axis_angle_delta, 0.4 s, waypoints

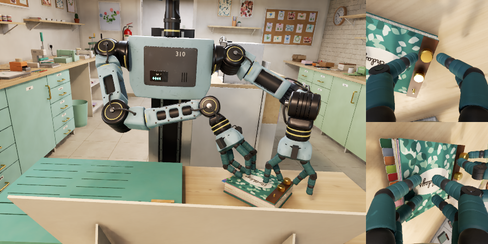R 395 249 59, 40 51 -76, 47 60 65, 14, tips 19 -15 131, 19 15 131, -19 15 131, -19 -15 131. L 454 353 62, 0 0 -100, 42 91 0, 26, tips 18 21 131, 19 -21 131, -19 -56 131, -19 56 131. Base. Camera 1062 40 441, -94 2 -33, 0 100 4

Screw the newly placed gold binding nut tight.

right position: 0.1 -0.1 -1.0; rotation: -0.90 0.43 -0.12 0.5; gripper: 3.0; thumb: 0.1 -1.6 0.3; index: 0.0 0.0 0.0; middle: 0.0 0.0 0.0; ring: 0.0 -1.8 0.4
left position: 0.0 1.7 -0.1; rotation: 0.00 0.01 1.00 51.1; thumb: 0.0 0.0 0.0; index: 0.0 0.0 0.0; middle: 0.0 0.0 0.0; ring: 0.0 0.0 0.0
base: 0.0 0.0 0.0
